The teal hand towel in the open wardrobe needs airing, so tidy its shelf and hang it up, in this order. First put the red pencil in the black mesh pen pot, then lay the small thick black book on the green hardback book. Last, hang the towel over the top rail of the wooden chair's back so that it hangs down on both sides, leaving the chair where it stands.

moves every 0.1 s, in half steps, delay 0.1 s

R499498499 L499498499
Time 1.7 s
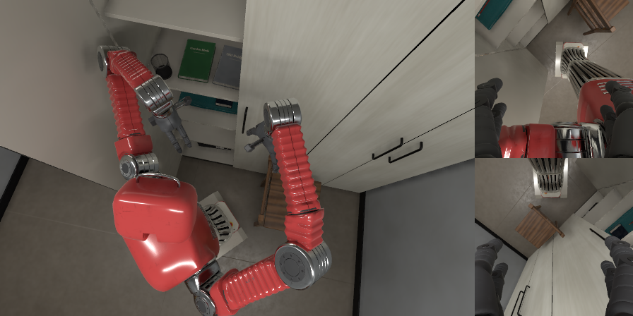C574 R532690310500600500445500584126t518426647i518574647m482574647r482426647e543648230 L454701329500600500555500417126t518574647i518426647m482426647r482574647e407682382

R501502487 L506492497496498499500
R507508470500496497500 L518482493490494496500
R515514448501494496500 L535474490483490494500
R522520426501492496500e531500426 L549470487474486492500
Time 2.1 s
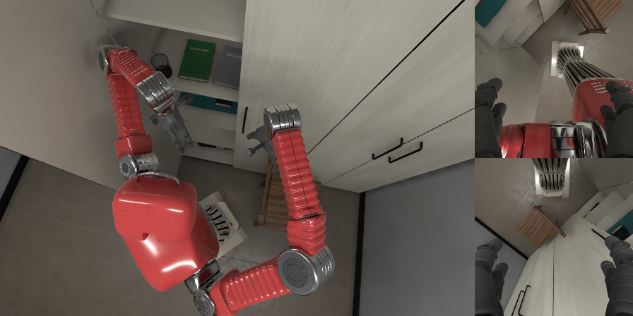C574 R533691306501600500444501583126t518426647i518574647m482574647r482426647e544648227 L457699328502600495558494418126t518574647i518426647m482426647r482574647e407682382

R524522414501488496500e532502414 L556466486470484490500
R522524407500486494500e533510406 L556466486469482489500
R522522404500484494500e532516408 L555468487467480490500
R521522402500484497500e529524405 L557466488467480490500
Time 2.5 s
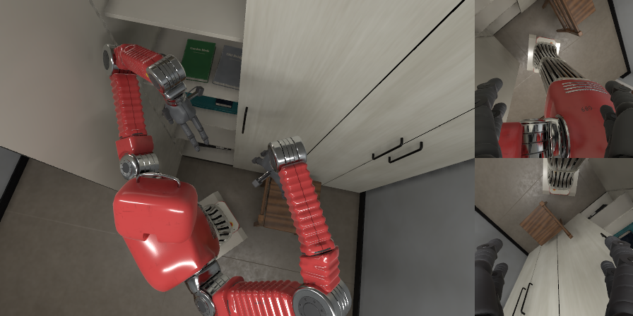C574 R538697287505600502436502577126t518426647i518574647m482574647r482426647e551649209 L470692325511596474566473430126t518574647i518426647m482426647r482574647e411682383

R521520402499482499500e525528404 L558466490467482490500
R522520401499482499500e521534405 L557468491467482490500
R521518402499480499500e518540405 L552468493466484492500
R518516402500478500500e514546404 L549468493465484490500
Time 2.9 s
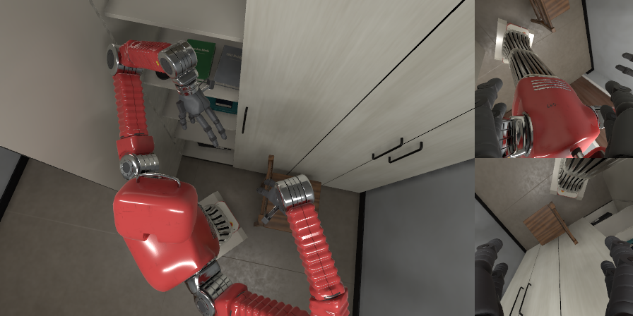C574 R543702266506600503426503568126t518426647i518574647m482574647r482426647e557655188 L483685322522586453572453449126t518574647i518426647m482426647r482574647e414683383

R515514402500478500500 L549466493466484489500
R516512401499478501500 L549466493465484490500
R516512401497476503500 L548466494465486490500
R516510401497474503500e490564411 L547466496465488490500
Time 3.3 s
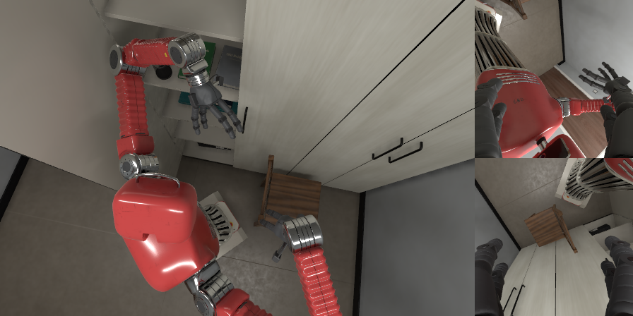C574 R547705244505600505416502554126t518426647i518574647m482574647r482426647e559666166 L494677320533569435573438472126t518574647i518426647m482426647r482574647e415686385

R514508404497474503500e483562418 L542466494463490489500
R509506411497476503500e483560429 L541466493463490489500
R507504431497480503500 L538466493465490487500
R505500452499486501500 L534466494465490487500
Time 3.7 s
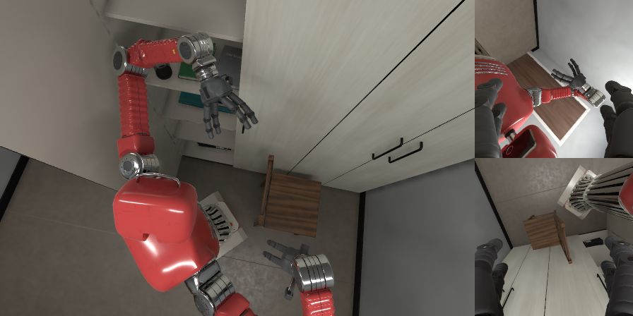C574 R550708224502600505407500537126t518426647i518574647m482574647r482426647e556681148 L504670318543546423569428495126t518574647i518426647m482426647r482574647e416690386

R503500475499492501500 L531466497465490487500
R500498492 L530466498463490489500
L530466498463490489500
L527466498463490489500e494518503
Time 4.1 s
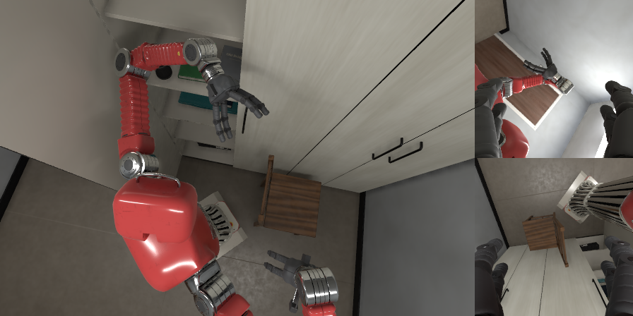C574 R550708219501600505405500532126t518426647i518574647m482574647r482426647e554686144 L512662317552521417563425520126t518574647i518426647m482426647r482574647e416694387

L525466500463488489500
L524468504463486489500
L524470507465486490500
L521470510466486492500
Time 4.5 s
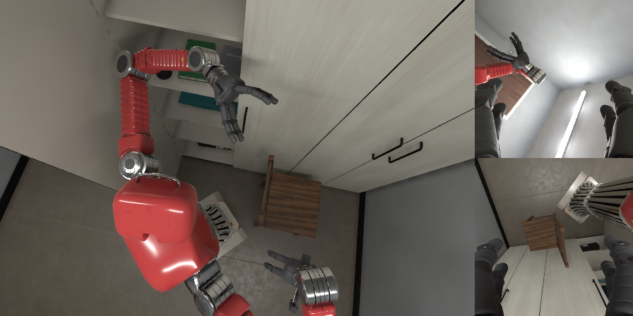C574 R550708219501600504405500532126t518426647i518574647m482574647r482426647e555686144 L518654318560494420554429546126t518574647i518426647m482426647r482574647e415698388

L521472513466484495500
L520472514465484496500
L517474517465484496500
R499498499 L516476518466482497500
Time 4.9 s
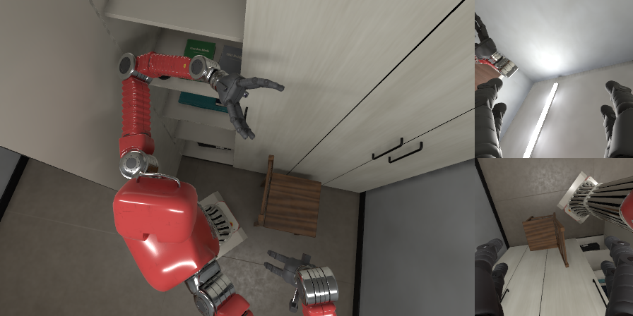C574 R550708219501600504405500532126t518426647i518574647m482574647r482426647e555686144 L523648321568472432545442568126t518574647i518426647m482426647r482574647e416703388

L516476521465482499500
L514474523463482500500
L510474524465482499500
L506474523466484497500
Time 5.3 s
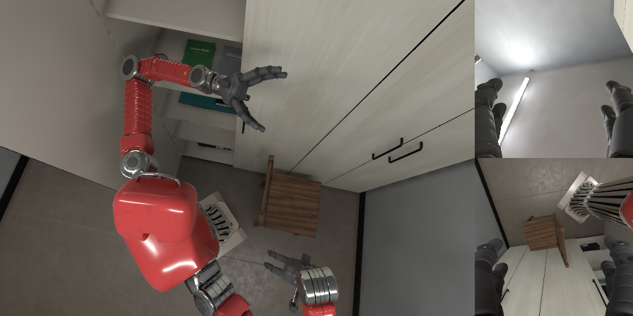C574 R551708219501600504405500532126t518426647i518574647m482574647r482426647e555686144 L527643327576456451534463586126t518574647i518426647m482426647r482574647e417706389

L504474524463486497500
L500476525462488496500
L497476525463490495500
L494474525465490493500
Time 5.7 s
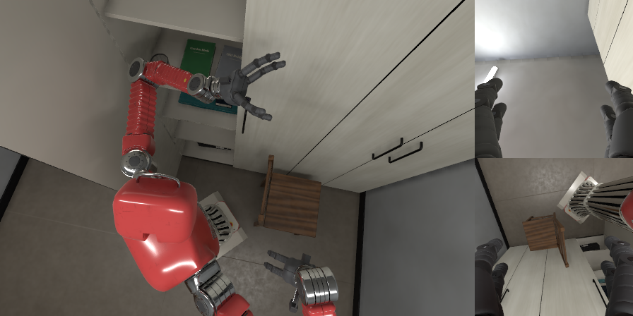C574 R551708219501600504405500532126t518426647i518574647m482574647r482426647e555686144 L527637333578444473524487596126t518574647i518426647m482426647r482574647e422710389

L490476527462492490500
L487478527463492489500
L486480528462494487500
L486484526463496486500
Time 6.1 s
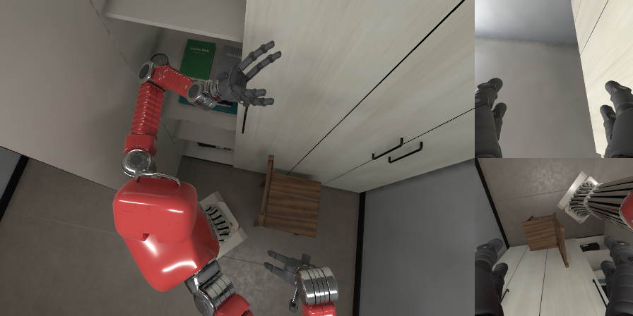C574 R550708219501600504405500532126t518426647i518574647m482574647r482426647e555686144 L525632340575434494519513597126t518574647i518426647m482426647r482574647e429716389

L485488527466496483500
L483490528466496480500
L483494528466498480500
L483498528466498480500
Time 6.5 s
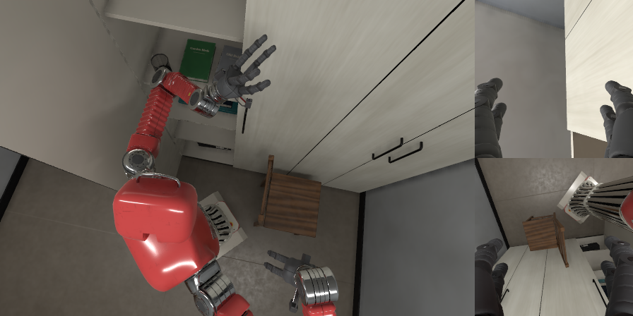C574 R551708219501600504405500532126t518426647i518574647m482574647r482426647e555686144 L522630347566427515520536591126t518574647i518426647m482426647r482574647e439723388

L480502528467498479500
L478504528467500476500
L476506527469500475500e545540477
L476506527470500476500
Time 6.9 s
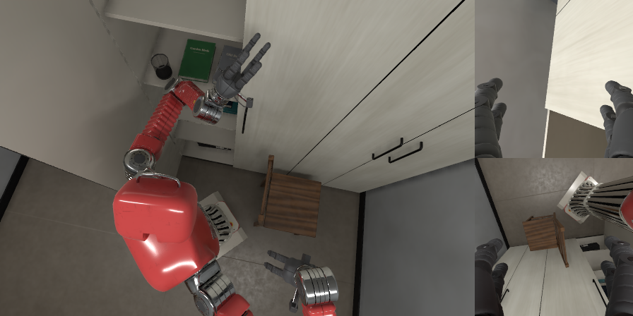C574 R551708219501600504405500532126t518426647i518574647m482574647r482426647e555686144 L517631355554423533527554580126t518574647i518426647m482426647r482574647e450732384

L473508527469500475500
L472512528469498475500
L470514527470498473500
L470514527470500473500e539528472
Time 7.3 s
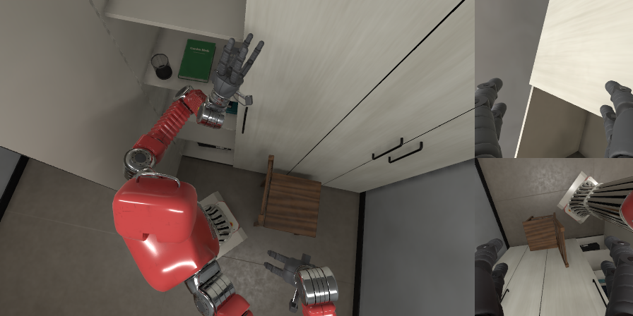C574 R551708219501600504405500532126t518426647i518574647m482574647r482426647e555686144 L511634362540424551538565566126t518574647i518426647m482426647r482574647e459739378

L469514526470500473500
L468516527473500473500
L468516524473500473500
L468516524473500470500
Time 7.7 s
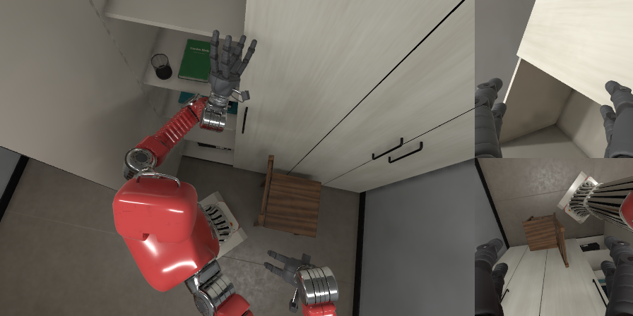C574 R551708219501600504405500532126t518426647i518574647m482574647r482426647e555686144 L504638368526430567551568552126t518574647i518426647m482426647r482574647e467745372

L468518524473502470500e532514470
L466518523474502472500e528510474
L465518521473502470500e532506473
L466518520474500469500
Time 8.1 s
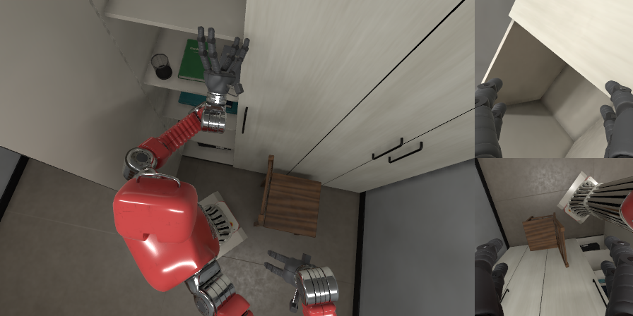C574 R551708219501600504405500532126t518426647i518574647m482574647r482426647e555686144 L497643374513441579567565537126t518574647i518426647m482426647r482574647e474748366

L468518519476500470500
L469518520476502470500
L466518520474502469500
L468518519476500470500e528490477
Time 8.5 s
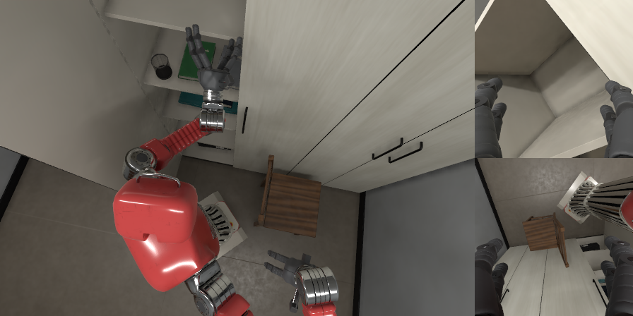C574 R551708219501600504405500532126t518426647i518574647m482574647r482426647e555686144 L490648379503455589580554525126t518574647i518426647m482426647r482574647e480749359

L468520519474500469500e527488479
L466520520474500469500e527488479
L468520519476502468500e527486479
L466520517477502469500e531486472
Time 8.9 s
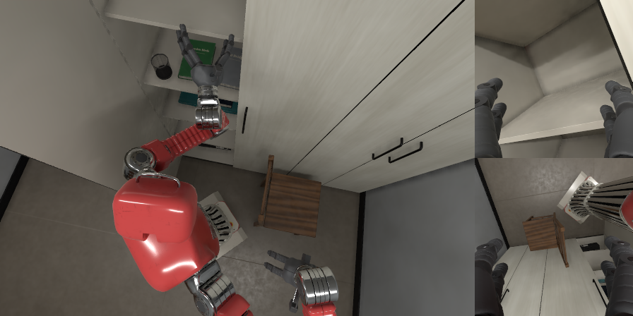C574 R551708219501600504405500532126t518426647i518574647m482574647r482426647e555685144 L483653384495473596591538516126t518574647i518426647m482426647r482574647e486747354

L468522519476500470500e542486455
L466522520476500470500e545478446
L468520519476502470500e545474446
L468520519477502472500e535468459
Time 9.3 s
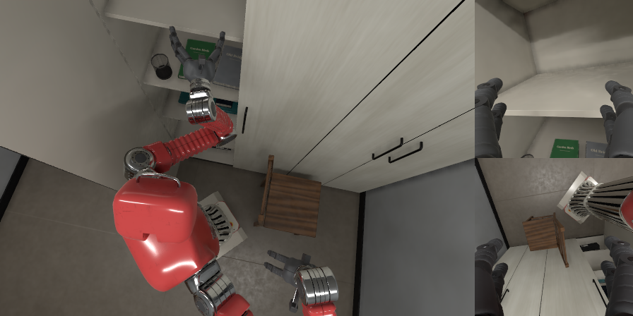C574 R551708219501600504405500532126t518426647i518574647m482574647r482426647e555686144 L476659388492492599598518509126t518574647i518426647m482426647r482574647e495743346

L470518516480500477500
L477514514484500485500
L486508509490500490500
L494500503496500496500
